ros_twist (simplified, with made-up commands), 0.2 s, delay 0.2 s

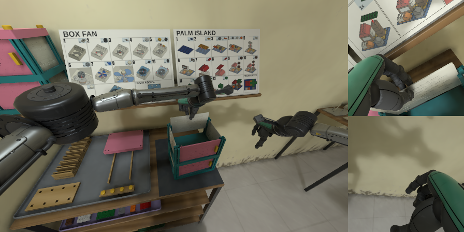R 439 -436 992, 3 6 -100, 92 -39 0, 44, tips 15 6 125, 15 87 125, 6 43 75, -10 40 66, -21 39 60. L 526 -132 1086, 6 -1 -100, -98 -17 -6, 0, tips 15 -41 124, 24 -55 125, 7 -56 124, -10 -43 56, -22 -42 51. Base. Head -6 36. Camera 101 -10 1426, 79 -9 -61, -11 -99 0

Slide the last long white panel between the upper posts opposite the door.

right_twist: {linear: {x: 0.000, y: 0.000, z: 0.000}, angular: {x: 0.00, y: 0.00, z: 0.00}}
right_gripper: {position: 0.044}
right_thumb: {thumb_x: 0.000, thumb_y: 0.000, thumb_z: 0.000}
right_index: {index_x: 0.000, index_y: 0.000, index_z: 0.000}
right_middle: {middle_x: 0.000, middle_y: 0.000, middle_z: 0.000}
right_ring: {ring_x: 0.000, ring_y: 0.000, ring_z: 0.000}
right_little: {little_x: 0.000, little_y: 0.000, little_z: 0.000}
left_twist: {linear: {x: -0.002, y: 0.001, z: -0.027}, angular: {x: 0.00, y: 0.00, z: 0.00}}
left_gripper: {position: 0.000}
left_thumb: {thumb_x: 0.000, thumb_y: 0.000, thumb_z: 0.000}
left_index: {index_x: 0.000, index_y: 0.000, index_z: 0.000}
left_middle: {middle_x: 0.000, middle_y: 0.000, middle_z: 0.000}
left_ring: {ring_x: 0.000, ring_y: 0.000, ring_z: 0.000}
left_little: {little_x: 0.000, little_y: 0.000, little_z: 0.000}
cmd_vel: {linear: {x: 0.000, y: 0.000}, angular: {z: 0.00}}
head: {pan: 0.00, tilt: 0.00}
